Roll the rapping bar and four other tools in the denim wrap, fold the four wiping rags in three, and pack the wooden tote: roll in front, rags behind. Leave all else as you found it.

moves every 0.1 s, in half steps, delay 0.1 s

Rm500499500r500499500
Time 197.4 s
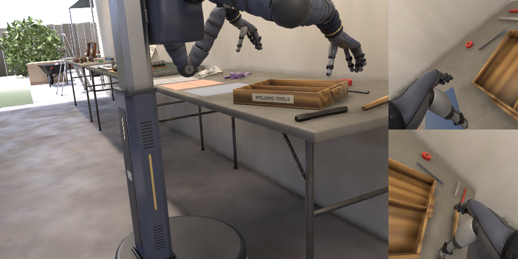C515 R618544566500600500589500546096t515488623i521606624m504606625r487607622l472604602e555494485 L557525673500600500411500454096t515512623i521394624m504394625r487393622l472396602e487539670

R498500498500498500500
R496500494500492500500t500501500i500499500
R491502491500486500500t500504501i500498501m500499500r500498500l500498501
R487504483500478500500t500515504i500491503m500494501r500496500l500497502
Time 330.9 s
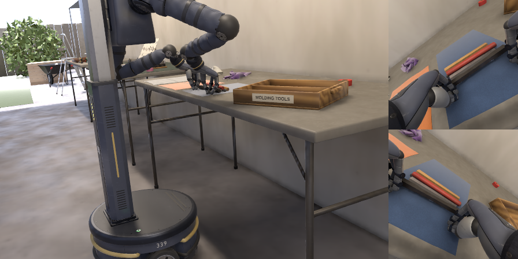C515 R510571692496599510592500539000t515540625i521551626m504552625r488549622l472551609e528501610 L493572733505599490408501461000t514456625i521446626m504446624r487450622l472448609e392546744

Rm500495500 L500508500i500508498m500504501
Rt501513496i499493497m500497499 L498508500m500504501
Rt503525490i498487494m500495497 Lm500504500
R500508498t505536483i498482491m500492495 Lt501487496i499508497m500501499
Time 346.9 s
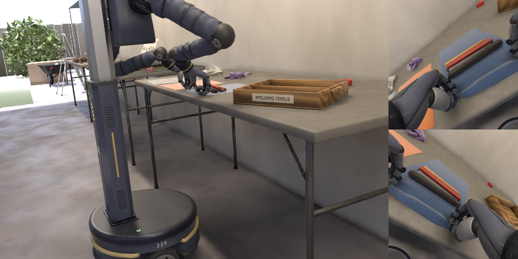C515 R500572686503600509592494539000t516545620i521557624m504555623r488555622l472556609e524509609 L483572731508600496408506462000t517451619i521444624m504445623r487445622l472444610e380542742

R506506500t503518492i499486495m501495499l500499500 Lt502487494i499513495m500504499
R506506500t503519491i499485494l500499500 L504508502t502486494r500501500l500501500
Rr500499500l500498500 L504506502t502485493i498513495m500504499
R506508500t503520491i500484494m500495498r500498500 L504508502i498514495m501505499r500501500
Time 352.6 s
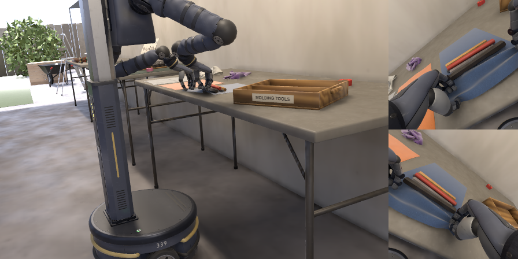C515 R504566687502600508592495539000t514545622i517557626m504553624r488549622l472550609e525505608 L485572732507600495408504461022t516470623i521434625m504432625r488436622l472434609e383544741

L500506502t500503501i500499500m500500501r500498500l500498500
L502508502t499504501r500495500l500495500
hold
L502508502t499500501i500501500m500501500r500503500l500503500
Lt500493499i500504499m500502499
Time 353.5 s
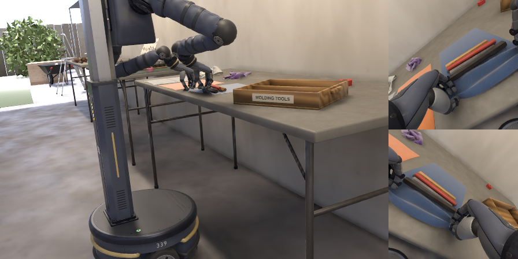C515 R504566687502600508592495539000t514545622i517557626m504553624r488549622l472550609e525506608 L486572732507600495408504461007t516460621i520440624m504437624r488438622l472436609e384544741

R500500500 L502506502i500503500m500503500
Lr500502500l500502500
L502508502t500496499i500504499m500503500r500502500l500502500
Lt501495499
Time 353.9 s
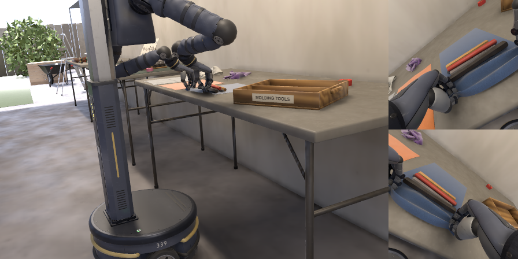C515 R504566687502600508592495539000t514545622i517557626m504553624r488549622l472550609e525505607 L487572732507600496408505461001t516457620i521443624m504440623r488441622l472439609e384544741

Li500504499r500501500l500502500
L502508502i500505499m500502501r500501500
Lt500494498r500502500l500502500
L502508502
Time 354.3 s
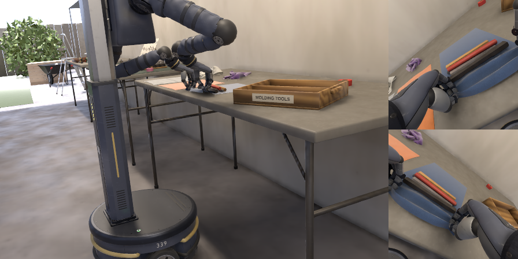C515 R504566687502600508592495539000t514545622i517557626m504553624r488549622l472550609e525505607 L488572733507600496408505461000t516457621i521443624m504442623r488443622l472441609e385544741

L502508502i500506498m500502500l500502500
Lt501493497r500501500
L500506502
hold
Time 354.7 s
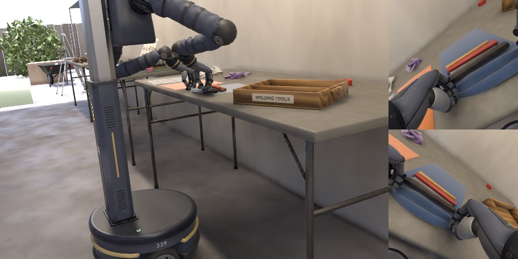C515 R504566687502600508592495539000t514545622i517557626m504553624r488549622l472550609e525505607 L488572733507600496408505461000t516457621i521444624m504444623r488445622l472444609e385544741

L500508502
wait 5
R502498502 L500506502
R504496502 L502502502
R504492504500500502500 L504496504
R506490504 L506490504498500502500i499506498
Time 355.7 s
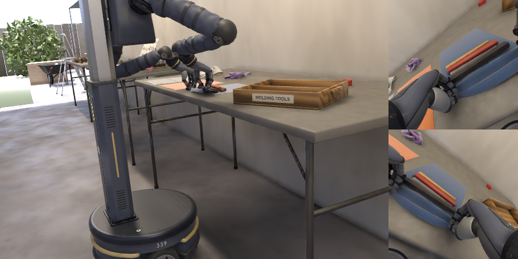C515 R504566687502600508592495539000t514545622i517557626m504553624r488549622l472550609e525505607 L488572733507600496408505461000t516457621i521444624m504445623r488446622l472444609e385544741

R508486503 L508484503t501492498r500501500
R508484505498500502500 L510480501
R511484507 L508482503500500502500m500501500l500501500
R511488507 L508484503498500504500t501492497i500508498m500502500
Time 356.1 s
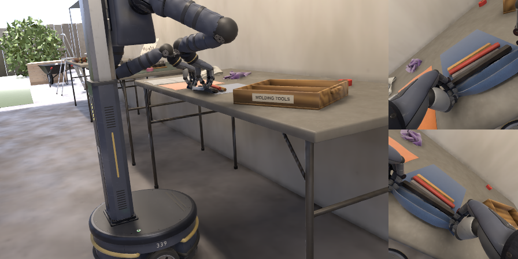C515 R506563688501600508592496539000t514545622i517557626m504553624r488549622l472550609e526503607 L490569734506600495408503461000t516457621i521443625m504445623r488446622l472444609e388545742

R513490507500500502500 L508484505498500504500r500501500e525506512
R517490507 L508484503498500504500t501491497l501501500e526504522
R517488507498500502500 L510486503i499508497m500502499r500502500l501502500e526502526
R516490505498500502500 L512488505e526502522
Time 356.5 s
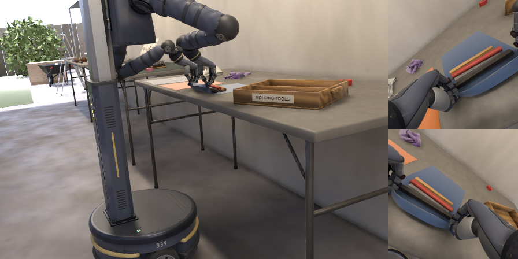C515 R508561690499600508592498539000t514545622i517557626m504553624r488549622l472550609e528501608 L492566734503600494408501461000t516457622i522443625m504445624r488447622l472445609e393546744

R514490505498500502500 L513488507t501490496i499509497m500503499e523502514
R514492505 L512490505
R510494505500500502500 L510492503
R508498503 L506496504
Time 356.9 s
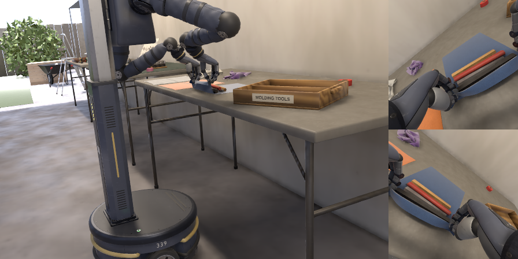C515 R512559691498600506592499539000t514545622i517557626m504553624r488549622l472550609e529499608 L494563735503600494408500461000t516456622i521443625m504446624r488449622l473447609e398547747

R504498502e504492502 Ll500501500
L500500500500500502500
L500500500
hold
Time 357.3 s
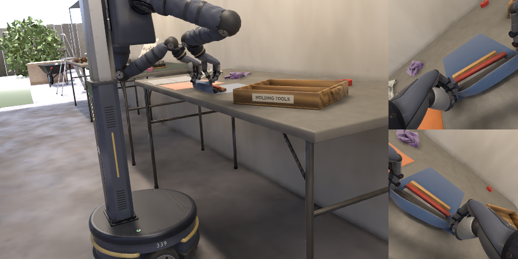C515 R513558691497600506592500539000t514545622i517557626m504553624r488549622l472550609e529498608 L495563736502600494408500461000t516456622i521443625m504446624r488449622l473447609e399547747

hold
R500498500 L500498500
R502496500 L502496502
R506494502 L504492502
R508490501 L504490502
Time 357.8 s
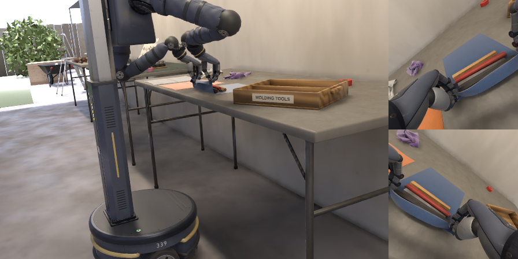C515 R513558691497600506592500539000t514545622i517557626m504553624r488549622l472550609e529497608 L495563736502600494408499461000t516456622i521443625m504446624r488449622l473448609e400547747

R508488503 L504486502
R508488505 L506486502
R508488505 L506486502
R508488503 L508488503
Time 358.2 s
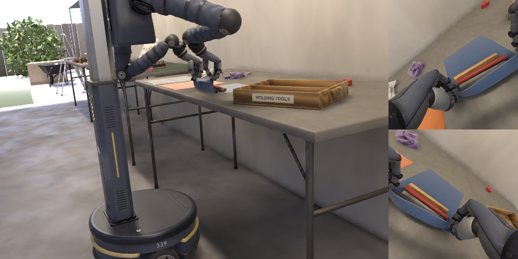C515 R514556692497600507592500539000t514545622i517557626m504553624r488549622l472550609e530496608 L496560736502600494408499461000t516456622i521443625m504446624r488449622l473448609e402547747

R510490503 L508488503500500498500
R510492505 L508490503
R510492505 L508490503e515498513
R510490505 L510490505e520496523
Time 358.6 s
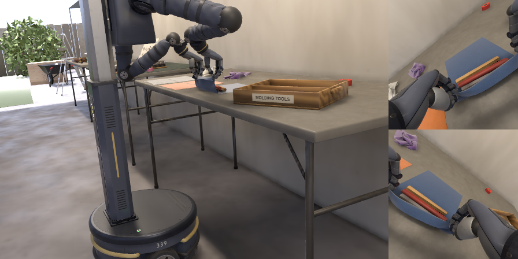C515 R517554693497600506592500539000t514545622i517557626m504553624r488549622l472550609e531495608 L498558737503600494408500461000t516456622i521443625m504446624r488449622l473448609e405547747

R510492505 L510490505e520496527
R510494503 L508492505e518496523
R508494501 L506494504e513496513
R506496502 L504496502
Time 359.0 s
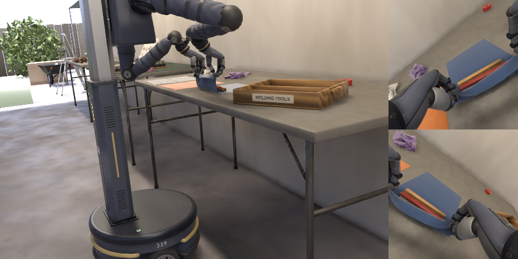C515 R519552694497600506592500539000t514545622i517557626m504553624r488549622l472550609e531493608 L500556738503600494408500461000t516456622i521443625m504446624r488449622l473448609e409547752

hold
hold
R500498500
hold
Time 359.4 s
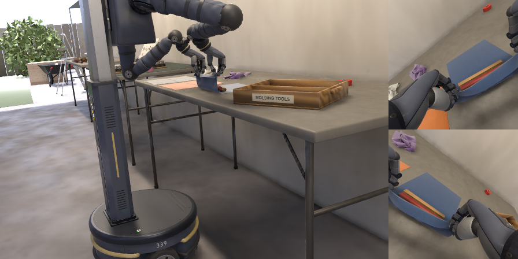C515 R520552694497600506592500539000t514545622i517557626m504553624r488549622l472550609e531493608 L501555738503600494408500461000t516456622i521443625m504446624r488449622l473448609e410547753

L500500500
hold
hold
hold
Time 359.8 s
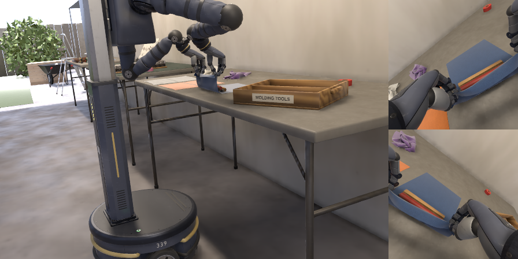C515 R520551694497600506592500539000t514545622i517557626m504553624r488549622l472550609e531493608 L501555738503600494408500461000t516456622i521443625m504446624r488449622l473448609e410547753

hold
hold
hold
hold
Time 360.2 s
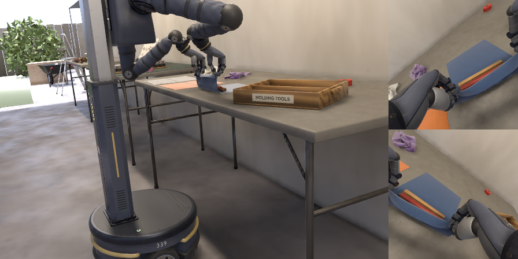C515 R520551694497600506592500539000t514545622i517557626m504553624r488549622l472550609e531493608 L501555738503600494408500461000t516456622i521443625m504446624r488449622l473448609e410547753

hold
hold
hold
L500498500
